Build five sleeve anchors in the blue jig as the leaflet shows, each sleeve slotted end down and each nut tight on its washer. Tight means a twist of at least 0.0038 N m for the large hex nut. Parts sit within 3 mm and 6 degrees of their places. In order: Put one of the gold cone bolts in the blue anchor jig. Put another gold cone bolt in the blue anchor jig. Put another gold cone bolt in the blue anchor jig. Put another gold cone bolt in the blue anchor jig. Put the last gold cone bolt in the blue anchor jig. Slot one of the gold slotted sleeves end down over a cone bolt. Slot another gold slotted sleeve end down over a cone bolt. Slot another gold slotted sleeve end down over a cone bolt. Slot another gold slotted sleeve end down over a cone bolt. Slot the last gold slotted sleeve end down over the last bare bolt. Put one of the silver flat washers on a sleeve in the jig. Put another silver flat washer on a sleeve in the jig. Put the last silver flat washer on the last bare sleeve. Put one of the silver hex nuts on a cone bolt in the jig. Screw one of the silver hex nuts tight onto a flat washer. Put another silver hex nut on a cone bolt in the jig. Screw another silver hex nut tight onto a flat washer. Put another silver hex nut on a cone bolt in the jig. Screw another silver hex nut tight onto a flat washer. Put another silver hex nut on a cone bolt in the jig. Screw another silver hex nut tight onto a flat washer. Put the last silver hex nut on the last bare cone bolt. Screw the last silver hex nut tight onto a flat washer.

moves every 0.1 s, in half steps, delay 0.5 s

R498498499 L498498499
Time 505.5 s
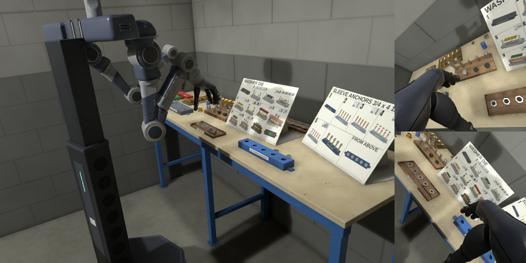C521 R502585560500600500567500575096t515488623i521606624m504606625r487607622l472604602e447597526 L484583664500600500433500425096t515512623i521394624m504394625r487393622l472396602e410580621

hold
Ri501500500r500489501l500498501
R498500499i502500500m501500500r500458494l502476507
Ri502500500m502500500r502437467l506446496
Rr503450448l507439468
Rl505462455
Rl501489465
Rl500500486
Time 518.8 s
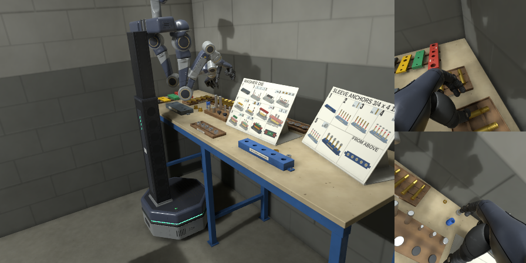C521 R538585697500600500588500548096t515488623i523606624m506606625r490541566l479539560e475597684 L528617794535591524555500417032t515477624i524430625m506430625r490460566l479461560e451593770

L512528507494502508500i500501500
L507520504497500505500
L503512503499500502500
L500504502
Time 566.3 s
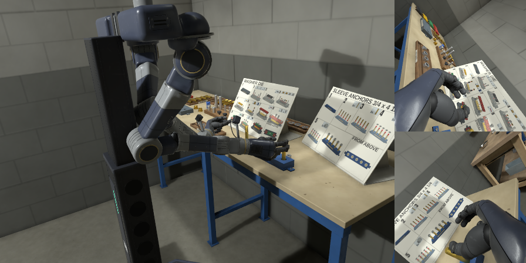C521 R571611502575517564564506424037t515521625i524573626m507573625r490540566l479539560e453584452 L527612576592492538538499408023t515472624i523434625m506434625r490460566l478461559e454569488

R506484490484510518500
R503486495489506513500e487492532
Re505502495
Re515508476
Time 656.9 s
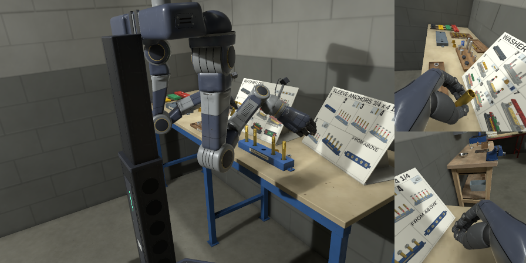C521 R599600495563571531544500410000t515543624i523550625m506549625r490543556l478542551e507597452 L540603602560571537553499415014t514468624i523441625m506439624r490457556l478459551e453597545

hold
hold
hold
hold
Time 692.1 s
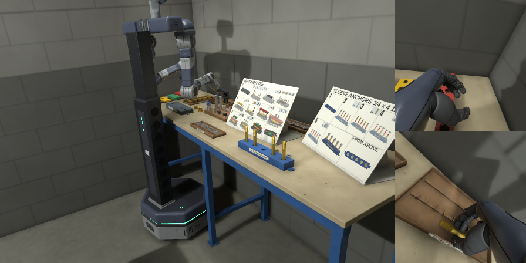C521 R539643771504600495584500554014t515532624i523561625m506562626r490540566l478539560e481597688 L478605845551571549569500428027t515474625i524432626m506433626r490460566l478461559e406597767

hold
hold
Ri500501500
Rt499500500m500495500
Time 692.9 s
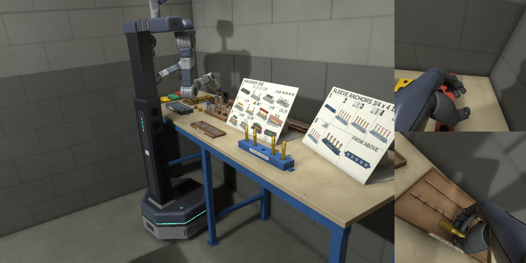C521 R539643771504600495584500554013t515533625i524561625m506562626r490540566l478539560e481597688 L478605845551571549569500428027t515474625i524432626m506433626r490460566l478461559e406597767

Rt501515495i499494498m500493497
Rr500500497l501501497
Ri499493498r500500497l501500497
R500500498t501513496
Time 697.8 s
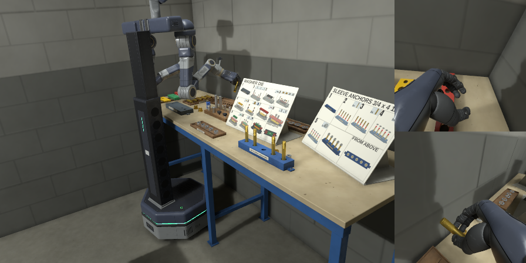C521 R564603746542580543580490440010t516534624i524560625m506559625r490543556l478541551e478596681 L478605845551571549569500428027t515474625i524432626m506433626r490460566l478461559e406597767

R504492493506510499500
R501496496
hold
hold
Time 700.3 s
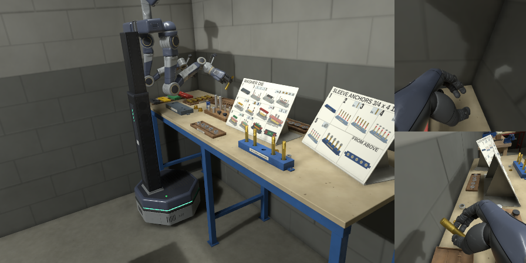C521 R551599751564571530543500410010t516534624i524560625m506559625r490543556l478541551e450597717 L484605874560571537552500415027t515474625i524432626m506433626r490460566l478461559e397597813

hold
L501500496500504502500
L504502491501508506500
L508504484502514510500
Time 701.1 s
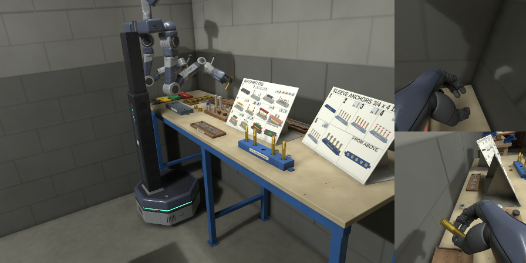C521 R551599752564571530543500410010t515534624i524560625m505560625r490543556l478541551e450597717 L485605874560571537551501414027t515474625i524432626m506433626r490460566l478461559e396597813

L521508466505530519500
L521508466505530519500
L523508466505530519500
L522508464505530519500
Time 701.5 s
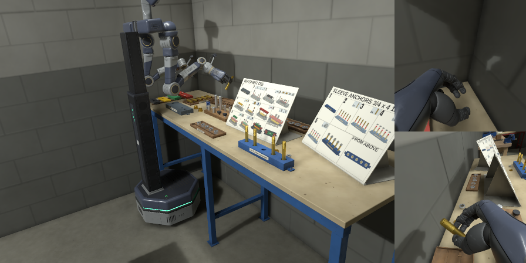C521 R551599752564571530543500410010t515534624i524560625m505560625r490543556l478541551e450597717 L488607870558576530538507408027t515474625i524432626m506433626r490460566l478461559e396597813

L522508464504530518500
L522508464504530518500
L523508466505532519500
L525508465505532519500
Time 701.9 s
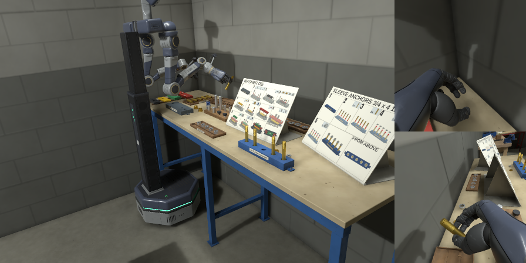C521 R551599752564571530543500410010t515534624i524560625m505560625r490543556l478541551e450597717 L493609862551584520514515402027t515474625i524432626m506433626r490460566l478461559e396597814

L525508465507530519500
L523508466507528519500
L523508466505530519500
L524508464503530520500
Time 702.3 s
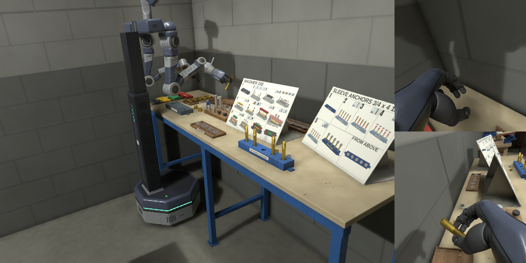C521 R551599752564571530543500410010t515534624i524560625m505560625r490543556l478541551e450597717 L498612853542590513489519402027t515474625i524432626m506433626r490460566l478461559e398597814

L524510464505530519500
L523512466505530519500
L521514468505530519500
L519520469504528518500
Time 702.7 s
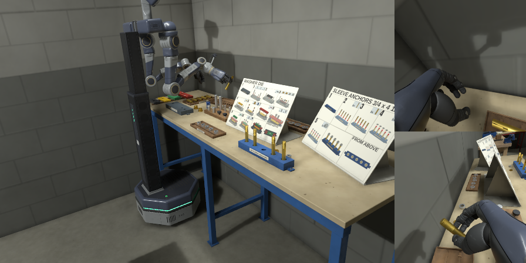C521 R551599752564571530543500410010t515534624i524560625m505560625r490543556l478541551e450597717 L503614846530595508464520409027t515474625i524432626m506433626r490460566l478461559e403597814

L518528471504528518500i500501500
L517536476504528518500
L515540478504526516500
L511536479503524514500
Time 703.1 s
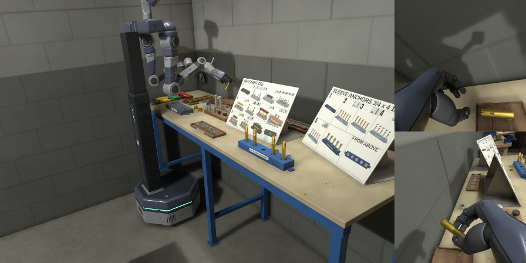C521 R551599752564571530543500410010t515534624i524560625m505560625r490543556l478541551e450597717 L508617838516598506441515421027t515474625i524432626m506433626r490460566l478461559e409597814

L508530482503520512500
L507520486502514510500
L504512493501508506500
L501506496500504502500
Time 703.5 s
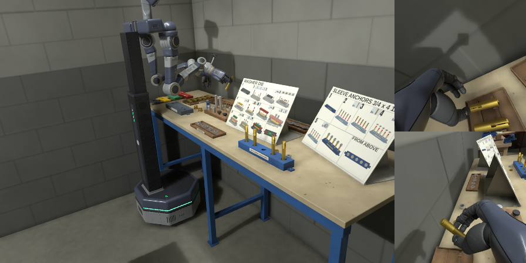C521 R551599752564571530543500410010t515534624i524560625m505560625r490543556l478541551e450597717 L512623831503600508423508436026t515474625i524432626m506433626r490460566l478461559e414597814

hold
hold
hold
R498498500501500498500t502512497m500495498 L499502502
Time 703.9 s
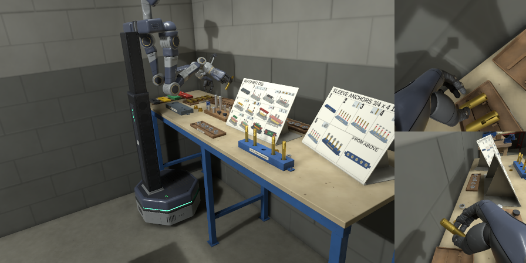C521 R551599752564571530543500410010t515534624i524560625m505560625r490543556l478541551e450597717 L515630828495599510414501449026t515474625i524433626m506433626r490460566l478461559e418596814

R496496499503500493500t502511497 L499506502
R496496499506498488500t502510497m500496498 L499510502500502500500
R496494499508498482500i499495498 L499514502500504500500
R495494497511498477500 L497520503500504500500
R493494497513498474500t501509497 L497522503500504500500
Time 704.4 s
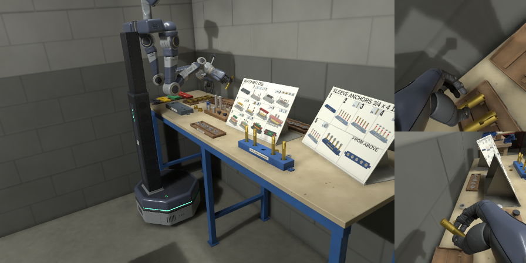C521 R551599752564571531543500410010t515534624i524560625m505560625r490543556l478541551e450597717 L515631827494599511413500451026t515474625i524433626m506433626r490460566l478461559e418596814

R493494497513498474500 L499522502
R495494497513496474500 L500520502500502498500
R495494497513496474500 L498520500
R495494497513498474500 L496516501500502500500
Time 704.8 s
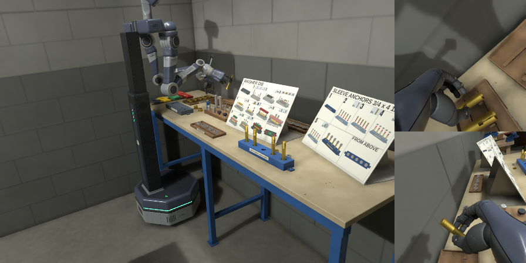C521 R551598752571562534544499410010t515534624i523560625m506560625r490543556l478541551e447596713 L515634828494599511412500452026t515474625i524433626m506433626r490460566l478461559e418596814

R496494499513498474500 L498512500
R496496499511498475500 L498510500
R496496499511496477500 L498506500
R496496501510496481500i500496499m500497499
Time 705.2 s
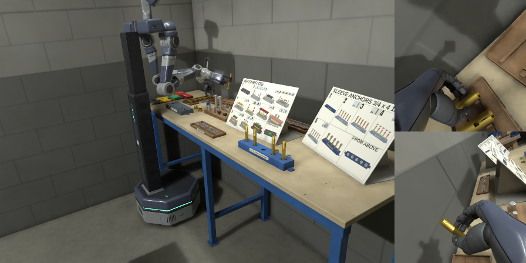C521 R551597752580543541546499411011t515534624i523560625m506560625r490543556l478541551e442594704 L516639828494599511411500454026t515474625i524433626m506433626r490460566l478461559e417596815

R498496500507498486500
R498496499504500491500
Rt501509498
hold
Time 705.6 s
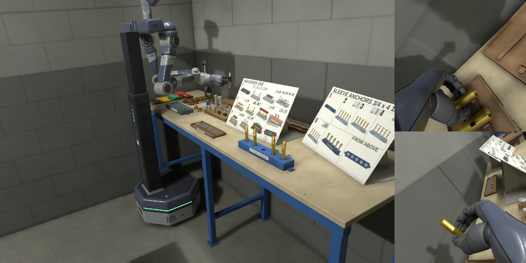C521 R551595751586524546548498412010t515534624i523560625m506560625r490543556l478541551e439592699 L515642828494599511411500455026t515474625i524433626m506433626r490460566l478461559e416597815

hold
Lt500494500i500507500m500506500
hold
Lt500494500i500507500m500506500
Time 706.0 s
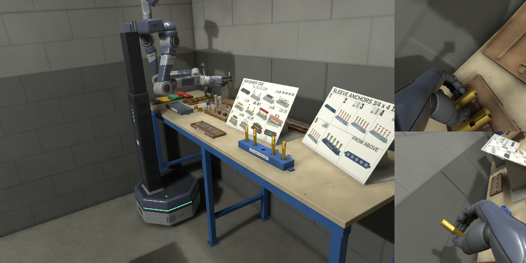C521 R551594752587513548549497413011t515534624i524560625m506560625r490543556l478541551e438591698 L515642828494599511411500455026t515474625i524433626m506433626r490460566l478461559e416597815

Lt500495499i500506499m500506499
Lt500497499i499504499m500502499
Lt500492497i499505498m500503498r500500499l501500499
Lt501488497i498507498m500504498r500500497l501500497
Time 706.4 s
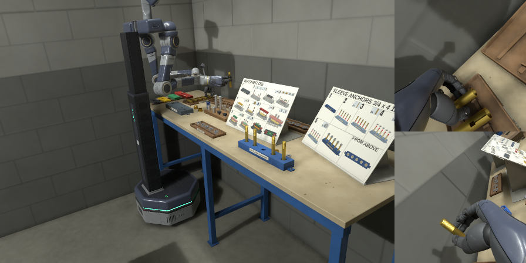C521 R551594751587514548548497413011t515534625i524560625m506560625r490543556l478541551e438591698 L515642828494599511411500455020t515471625i524436626m506436626r490460566l478461559e416597815

hold
Lt501489497r500500497
Lr500500497l500500498
L498500500l500500498
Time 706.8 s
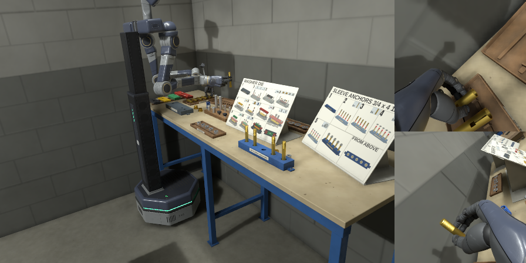C521 R551594752587514548548497413011t515534625i524560625m506560625r490543556l478541551e438591698 L515642828494599511411500455015t515469625i524439626m506439625r490460566l479461559e416597815

Lr500500497l500499498
Lr500499497l501499498
hold
Lr500499497l500499498
hold
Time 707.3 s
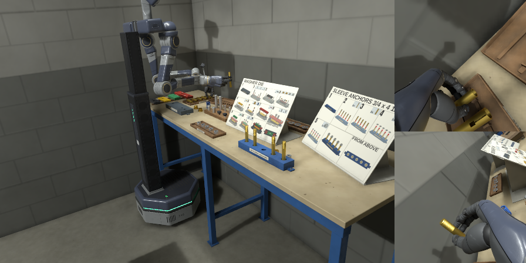C521 R551594751587514548548497413011t515534625i524560625m506560625r490543556l478541551e438591698 L515642828494599511411500455014t515468624i524439626m506439625r490460561l479460555e416597815

R496498499
Lr500499499l500499499
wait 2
L498496500r500498499
L498494500
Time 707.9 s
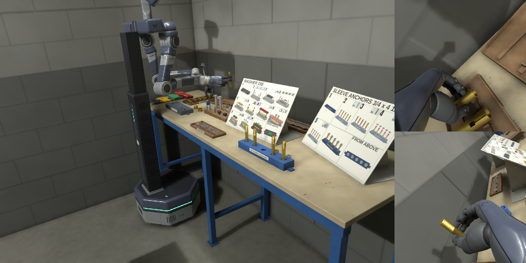C521 R551594751587514548548497413011t515534625i524560625m506560625r490543556l478541551e438591698 L515642828494599511411500455014t515468624i524439626m506439625r490459557l479459552e416597815

Rt502509497i499495498 L498492500
L498488500
L498480500
L498474500
L498470500500498498500
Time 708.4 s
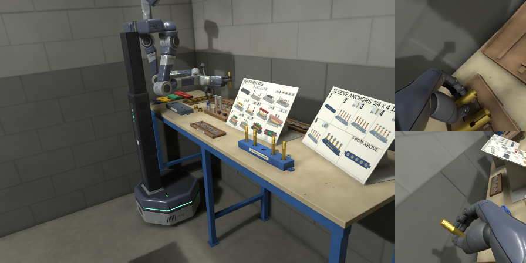C521 R550594751587514548548497413011t515534625i524560625m506560625r490543556l478541551e438591697 L515642828494599511411500455014t515468624i524439626m506439625r490458556l478458551e416597815

L497466503499496496500
L491462506498494490500
L488462509494490485500
L485462514493484479500
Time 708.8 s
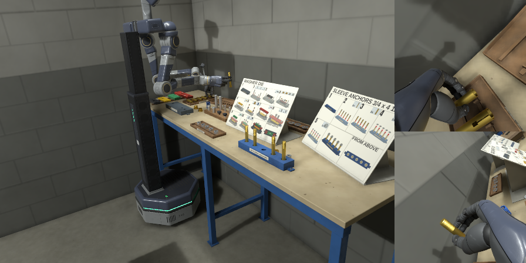C521 R550594751587514548548497413011t515534624i524560625m506560625r490543556l478541551e438591697 L515640828494599511411500455014t515468624i524439626m506439625r490457556l478458551e416597815

L483462516492480475500
L482464519493480471500
L482464519493480471500
L481464517491478471500
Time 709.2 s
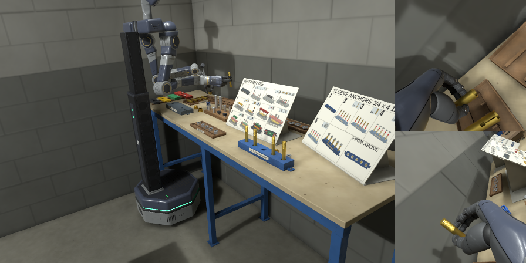C521 R550594751587514548548497413011t515534624i524560625m506560625r490543556l478541551e438591697 L515632829498600510412503452014t515468624i524439626m506439625r490457556l478458551e415597815

L481466517491478471500
L480470519491480471500
L478474521491480471500
L477478524493478471500
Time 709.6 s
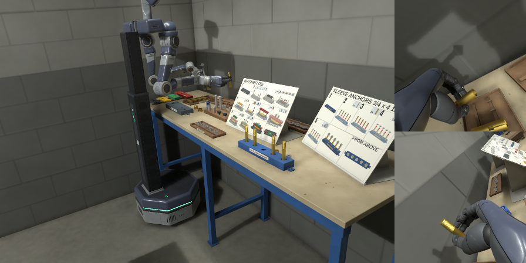C521 R550594751587514548548497413011t515534624i524560625m506560625r490543556l478541551e438591697 L513624832516599505421516440014t515468624i524439626m506439625r490457556l478458551e407597815

L477482524493478469500
L475486526491478469500
L474486529491478471500
L476486528491478471500
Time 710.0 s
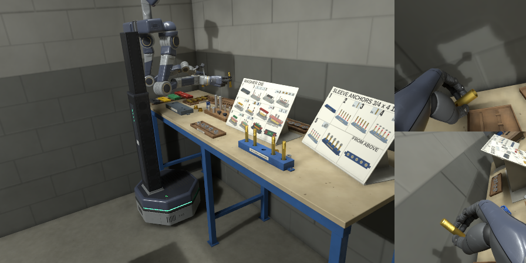C521 R550594751587514548548497413011t515534624i524560625m506560625r490543556l478541551e438591697 L510617836537593502437526427014t515468624i524439626m506439625r490457556l478458551e398597814

L475488526491478471500
L473488527491480471500
L475488526493480469500
L475488524493478469500
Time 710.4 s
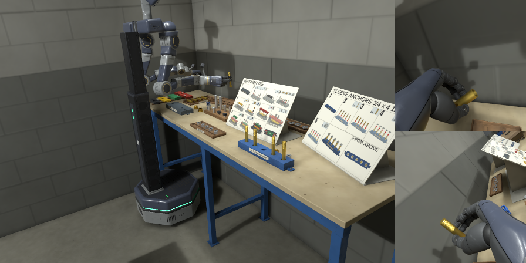C521 R550594751587514548548497413011t515534624i524560625m506560625r490543556l478541551e438591698 L506612842556582504457533416014t515468624i524439626m506439625r490457556l478458551e388595814

L475488524491478471500e485494499
L475488526491478471500
L475488526491478469500
L478488528491478469500
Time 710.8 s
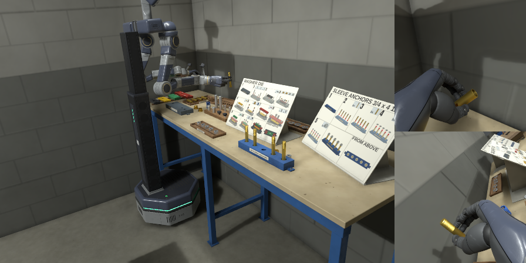C521 R550594751587514548548497413011t515534624i524560625m506560625r490543556l478541551e438591698 L501608850574567510482534408014t515468624i524439626m506439625r490457556l478458551e379593812

L478486528491478471500
L477486526491478471500
L477488524491478469500
L479488525491478469500
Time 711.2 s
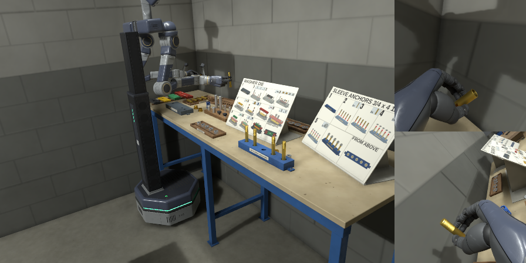C521 R550594751587514548548497413011t515534624i524560625m506560625r490543556l478541551e438591698 L497606855583552519502531405014t515468624i524439626m506439625r490457556l478458551e377592811

L479488525493480471500
L480488521494482475500
L484490518493484479500
L489494513494488485500
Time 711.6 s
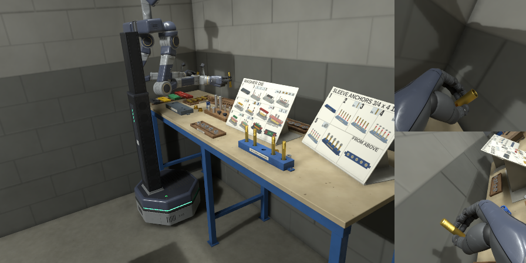C521 R550594751587514548548497413011t515534624i524560625m506560625r490543556l478541551e438591698 L492602862589534530524521405014t515468624i524439626m506439625r490457556l478458551e377591810

L492496508498492490500
L495496503499496494500
L496498501
hold
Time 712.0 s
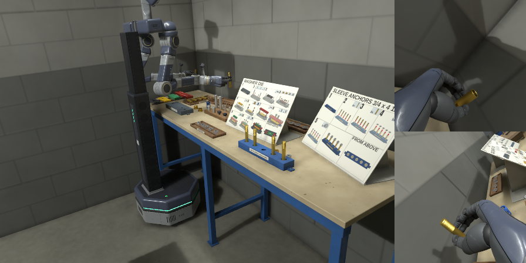C521 R550594751587514548548497413011t515534624i524560625m506560625r490543556l478541551e438591698 L488599868589517542542508409014t515468624i524439626m506439625r490457556l478458551e378592810

hold
hold
hold
hold
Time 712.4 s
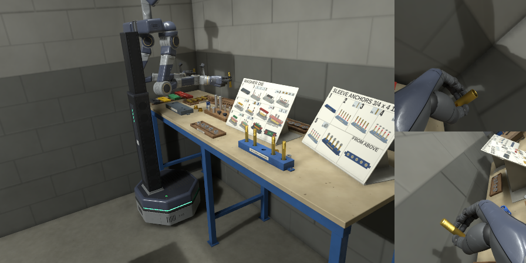C521 R550594751587514548548497413011t515534624i524560625m506560625r490543556l478541551e438591698 L486598870587511548548502412014t515468624i524439626m506439625r490457556l478458551e380593810

L497500497
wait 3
B499499500
B494494500
B487487500
B480481500
L495492489 B474475500
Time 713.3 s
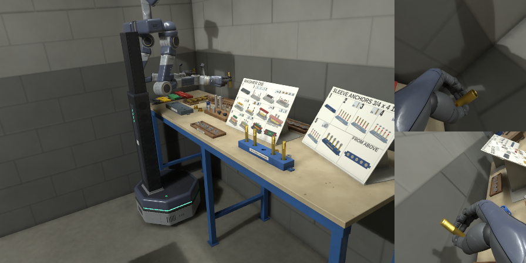C521 R550594751587514548548497413011t515534624i524560625m506560625r490543556l478541551e438591698 L486598870587511548548502412014t515468624i524439626m506439625r490457556l478458551e380593810

B469469500
B464464500
B460460500
B457457500
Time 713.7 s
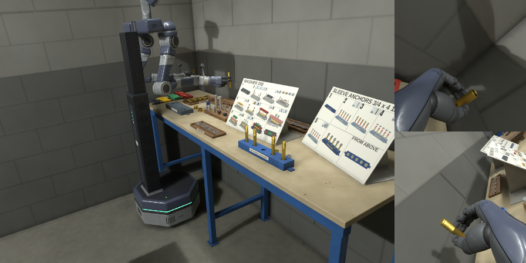C521 R549594748587514548548497413011t515534624i524560625m506560625r490543556l478541551e437591694 L485599866587511548548501412014t515468624i524439626m506439625r490457556l478458551e378593806

B455455500
B453454500
B452453499
Rt503509498 B452453499
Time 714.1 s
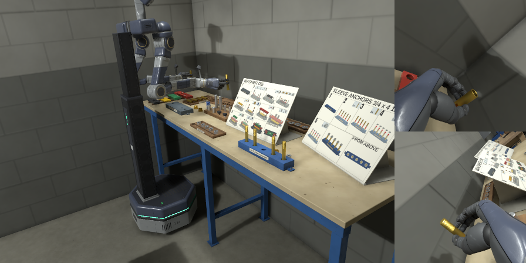C521 R543594727587514548548497413011t515534624i524560625m506560625r490543556l478541551e432591675 L479598845587511548548501412014t515468624i524439626m506439625r490457556l478458551e373592788

B454454500
B457457500
B460460500
B463464500
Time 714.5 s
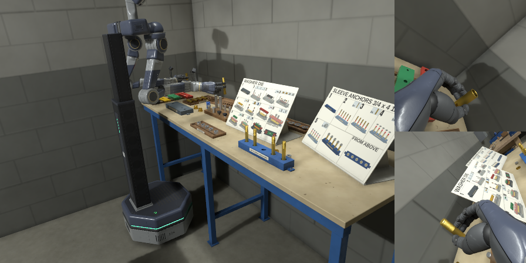C521 R533594695587514548548497412011t515534624i524560625m506560625r490543556l478541551e421591641 L469598814587511548548502412014t515468624i524439626m506439625r490457556l478458551e363593754

B468469500
Lt502490497 B474474500
B480480500
B486486500
